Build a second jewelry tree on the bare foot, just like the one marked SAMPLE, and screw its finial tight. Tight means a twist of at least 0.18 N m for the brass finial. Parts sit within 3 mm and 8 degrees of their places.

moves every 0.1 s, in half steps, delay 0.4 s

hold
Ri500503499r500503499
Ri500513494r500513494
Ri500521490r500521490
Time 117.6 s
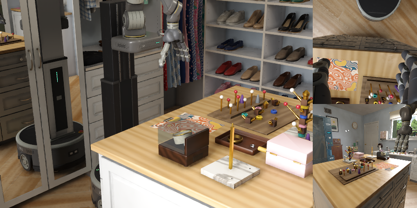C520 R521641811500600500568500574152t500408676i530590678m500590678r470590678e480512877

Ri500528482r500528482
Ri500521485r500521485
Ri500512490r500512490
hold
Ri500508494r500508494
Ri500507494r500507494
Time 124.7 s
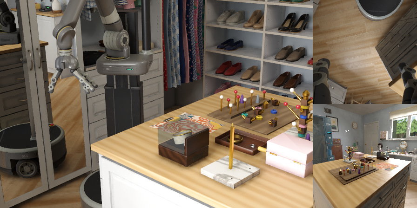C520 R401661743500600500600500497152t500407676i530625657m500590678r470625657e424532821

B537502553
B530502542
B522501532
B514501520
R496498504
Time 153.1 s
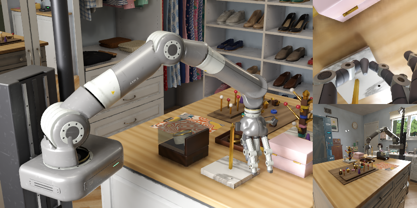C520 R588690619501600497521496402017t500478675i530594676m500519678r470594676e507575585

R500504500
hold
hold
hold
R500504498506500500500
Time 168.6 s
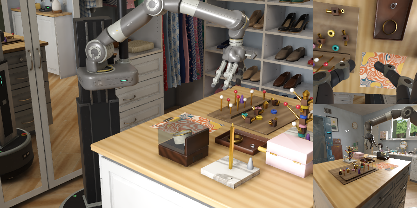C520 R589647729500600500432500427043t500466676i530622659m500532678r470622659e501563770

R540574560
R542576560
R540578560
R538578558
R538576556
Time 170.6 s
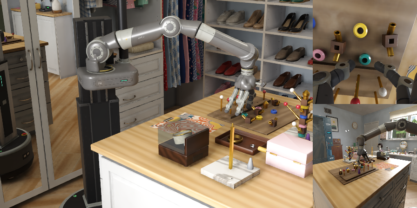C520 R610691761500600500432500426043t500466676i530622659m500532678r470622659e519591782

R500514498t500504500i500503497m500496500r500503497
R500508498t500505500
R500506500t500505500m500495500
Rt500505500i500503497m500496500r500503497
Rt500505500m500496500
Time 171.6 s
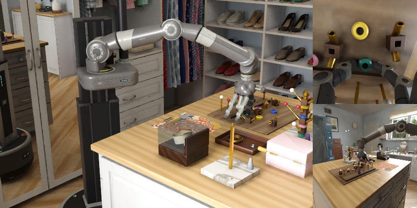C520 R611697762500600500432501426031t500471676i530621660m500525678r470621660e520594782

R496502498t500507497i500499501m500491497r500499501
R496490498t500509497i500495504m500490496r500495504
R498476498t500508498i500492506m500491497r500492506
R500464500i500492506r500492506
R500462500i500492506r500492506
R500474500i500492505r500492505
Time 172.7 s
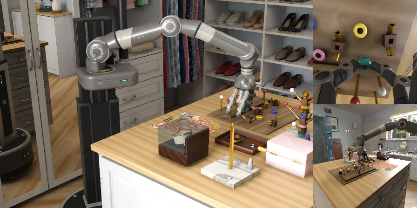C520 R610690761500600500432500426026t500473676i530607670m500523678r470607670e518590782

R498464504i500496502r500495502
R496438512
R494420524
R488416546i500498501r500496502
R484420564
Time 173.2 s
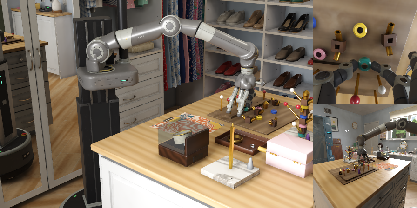C520 R610687762500600500432500426026t500473676i530601674m500523678r470601674e518588783

R479432580
R477444590
R475456596
R475464598
R473470600
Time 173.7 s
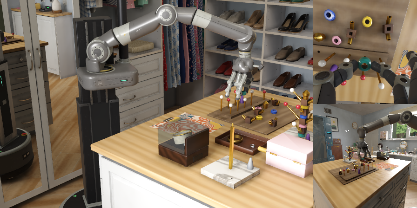C520 R607667773501600500432500427026t500473676i530599675m500523678r470596676e511572791

R473474602
R473476604
R475478604
R473482604
R473482602
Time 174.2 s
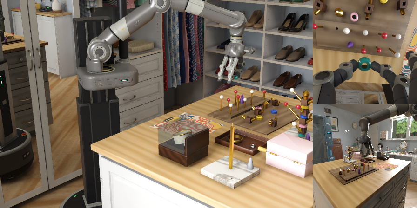C520 R600656800501600500432500427026t500473676i530598675m500523678r470595676e503561804

R473484602
R473484600
R477484592
R479486580
R486490556
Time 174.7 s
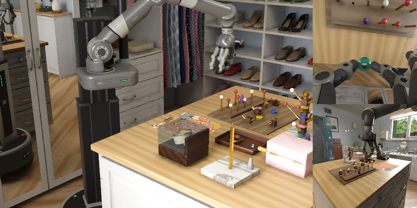C520 R592650832500600500432500427026t500473676i530598675m500523678r470595676e497557816

R492492534
R496496514
hold
hold
B500500499
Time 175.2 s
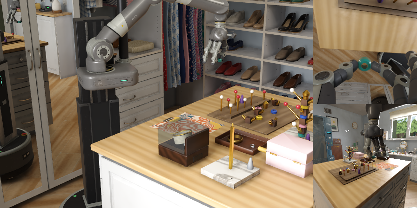C520 R587647850500600500432500427026t500473676i530598675m500523678r470595677e495557823

B496500493
B489500481
R500498498 B481501467
B473501455
B467501447
R498500502 B463502438
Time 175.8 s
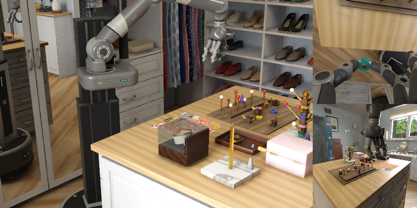C520 R588647848500600500430500428026t500473676i530598675m500523678r470595677e494557824

B460502430
B458503428
B458503427
B459503430
B461502436
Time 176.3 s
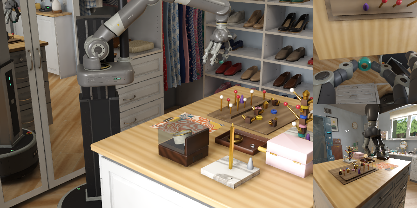C520 R588647829500600500416500445026t500473676i530598675m500523678r470595677e491557825

B465502442
B471502450
B478501462
B486501476
R500500502 B494500488
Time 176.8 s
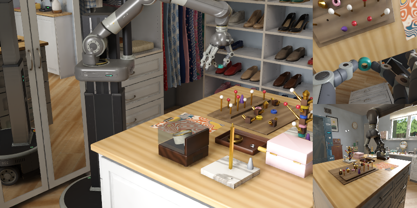C520 R584647809500600500406500467026t500473676i530598675m500523678r470595677e489557828

R500498502 B503500492
B513500485
B523500472
R496500492 B533499458
B542498446
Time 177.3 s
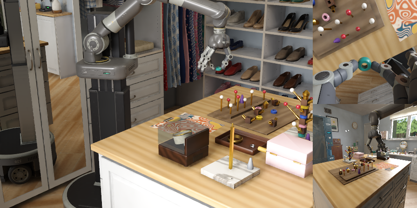C520 R580647801500600500403500477026t500473676i530598675m500523678r470595677e488557829

R496500494 B549498439
B554497434
R498498500 B559496428
B562496425
R496498498 B563495424
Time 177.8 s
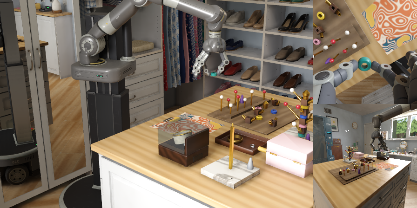C520 R562647756500600500400500493026t500473676i530598675m500523678r470595677e476557800

B563495424
B560496429
B556496435
B550497440
B543497450
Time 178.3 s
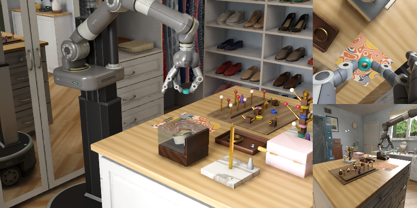C520 R515647688500600500402500521026t500473676i530598675m500523678r470595677e445557755

R502500504498500500500 B534498460
R504500504 B525498472
B515499484
R506498504
B504499504
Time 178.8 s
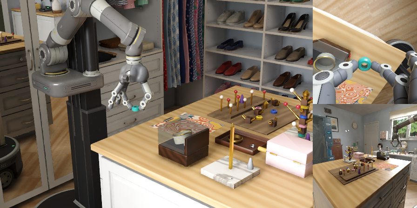C520 R467647648501600500409500542026t500473676i530598675m500523678r470595677e413557728

B508499510
B514499517
B520500524
R502500502 B525500532
B530500538
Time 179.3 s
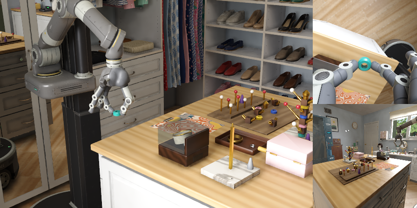C520 R461647644500600500410500543026t500473676i530598675m500523678r470595677e407557725

B535501544
B540501551
R502500502 B544502556
B548503561
B553503565
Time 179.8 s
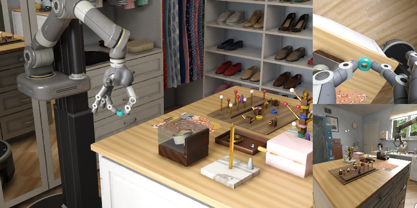C520 R465647646500600500406500534026t500473676i530598675m500523678r470595677e403557720

B557504568
B560504573
B562505574
B565505577
B568506579
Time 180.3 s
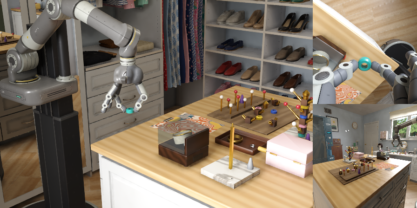C520 R474647651500600500401500513026t500473676i530598675m500523678r470595677e398557710

B569506581
B570506580
R502500502 B572506581
B572506582
B572506582
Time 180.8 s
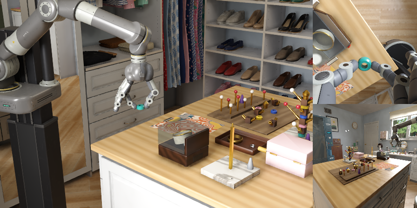C520 R484647663500600500401500483026t500473676i530598675m500523678r470595677e394557696

B572506581
B571506580
B569506579
B568506577
B566506574
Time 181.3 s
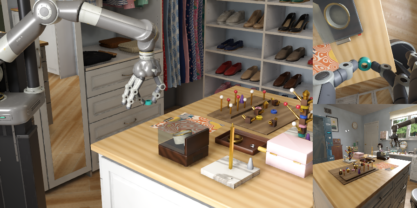C520 R492647678500600500413500450026t500473676i530598675m500523678r470595677e395557679

B563505571
Rt500506499i500499500m500490497 B560505567
R500500500 B558505565
B554504560
Rt500506498i500497501 B550504555
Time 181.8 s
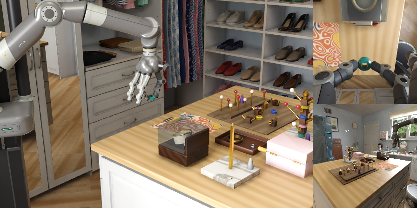C520 R493647691500600500430500429026t500473676i530598675m500523678r470595677e400557665

B546503550
B542503544
R500498498 B537502539
B532502533
R500500498 B527502527
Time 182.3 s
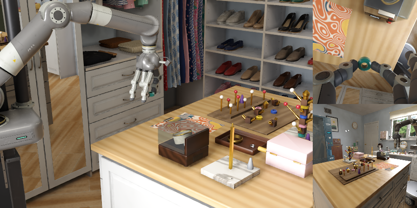C520 R492647703500600500450500413026t500473676i530596676m500523677r470595677e408557655

B522501520
B516501512
R502498498 B511501509
B506501505
B504501503
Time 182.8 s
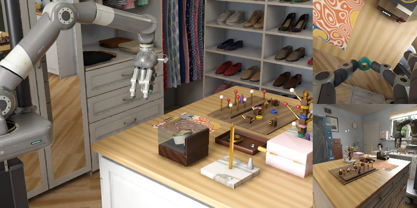C520 R489647710500600500464500407026t500473676i530594676m500523677r470595677e413557650

B509501507
B519501513
R500500498 B530501514
B539501515
B547501519
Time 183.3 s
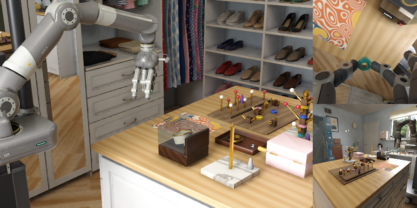C520 R490647710500600500467500406026t500473676i530594676m500523677r470595677e415557648

B554501523
B560501527
B564501530
R500500500 B566501532
B566501533
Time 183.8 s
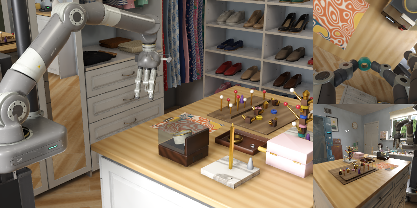C520 R495647707501600500476500403026t500473676i530594676m500523677r470595677e427557638

B564501533
B560501533
B555500531
B550500527
B542500524
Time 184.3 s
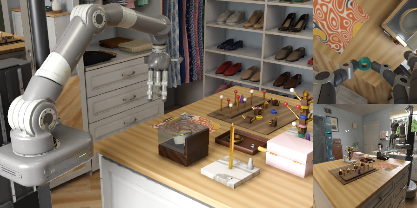C520 R505647701500600500488500401026t500473676i530594676m500523677r470595677e448557623

B533500520
B523499514
R498498500 B512499508
hold
hold
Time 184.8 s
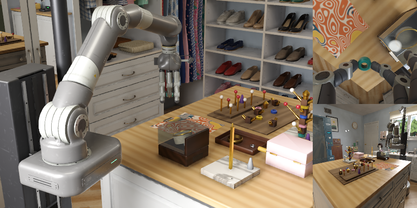C520 R514647697500600500499500400026t500473676i530594676m500523677r470595677e465557614

R498500500
hold
hold
hold
R508494486500504500500 B500500500
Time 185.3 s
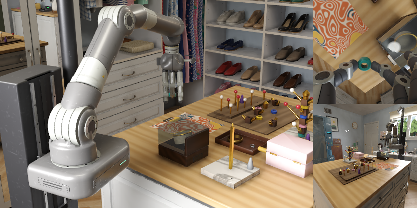C520 R515647697500600500501500400026t500473676i530594676m500523677r470595677e467557613

R520488470500508500500
R536484446500514500500
R548486426500520500500
R557490414500524500500
R559492410500528500500
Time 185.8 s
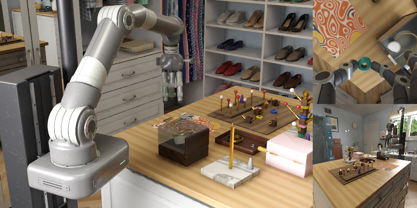C520 R517646694500600500498500400026t500473676i530594676m500523677r470595677e467555611

R561494408500530500500
R561494406500530500500
R563496406498530500500
R561496408498530500500
R563496408500530500500
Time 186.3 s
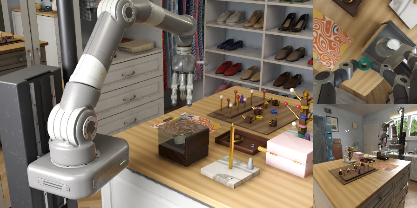C520 R531643674501600501477501403026t500473676i530594676m500523677r470595677e469546600

R563496406500530500500
R561498406498530500500
R561500408498528500500
R559500412500526500500
R557502414500524500500
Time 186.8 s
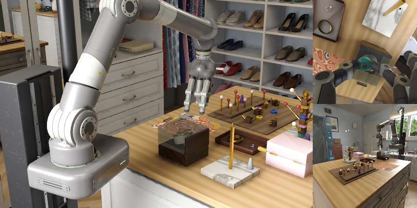C520 R549642648501600501450501413026t500473676i530594676m500523677r470595677e473542591

R546506430498520500500
R534510448498514500500
R518514474500508498500
R506516490
R500512498
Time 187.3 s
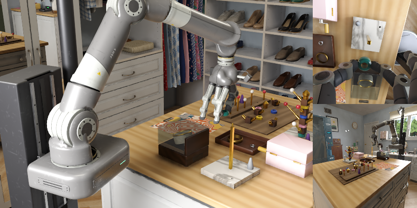C520 R566643622500600500429500430026t500473676i530594676m500523677r470595677e479543585

hold
hold
hold
hold
hold
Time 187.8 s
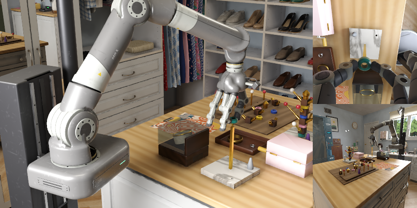C520 R569646619501600500426501433026t500473676i530594676m500523677r470595677e481544585

R498502500
R498506500502500500500
R498514502
R498520500
R500518500
R500510500
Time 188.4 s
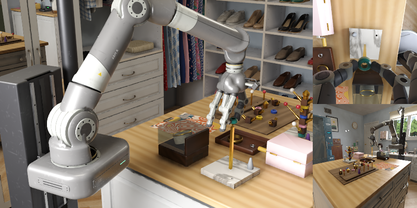C520 R568647619501600501426501433026t500473676i530594676m500523677r470595677e481544585

R500508500
R500510500
hold
R500502498
hold
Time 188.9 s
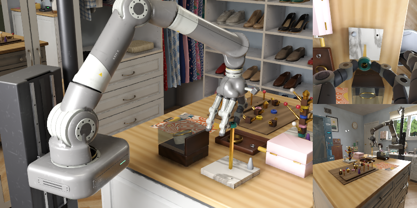C520 R568651619501600501426501433026t500473676i530594676m500523677r470595677e482544586

hold
R498512500
R500526500502500502500
R502532500508500508500
R504532498516498514500
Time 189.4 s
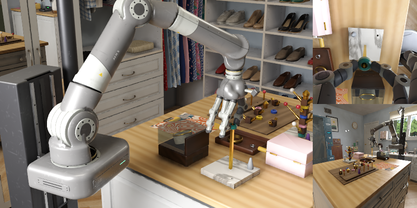C520 R568652619501600501426501433026t500473676i530594676m500523677r470595677e482545586

R504538496524498520500
R502544494528498524500
R504546496528498524500
R504546496528498526500
R502548496528498526500
